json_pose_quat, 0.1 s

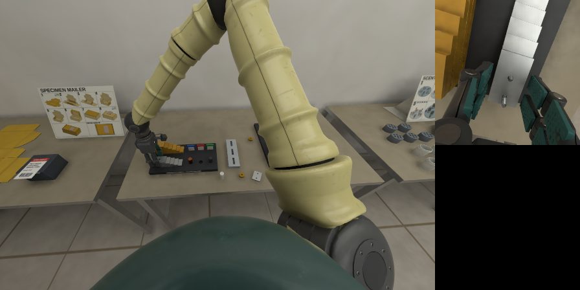R 657 27 71, 0 0 -100, -91 41 0, 51. Base. Head -28 47. Camera 121 -38 652, 60 -32 -73, -47 -88 0
{"arm": {"position": [0.657, 0.027, 0.071], "rotation": [0.001, 0.542, -0.840, 0.000], "gripper": 0.051}, "base": [0.000, 0.000, 0.000], "head": [-0.488, 0.824]}

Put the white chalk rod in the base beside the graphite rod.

{"arm": {"position": [0.657, 0.027, 0.086]}, "head": [-0.487, 0.824]}
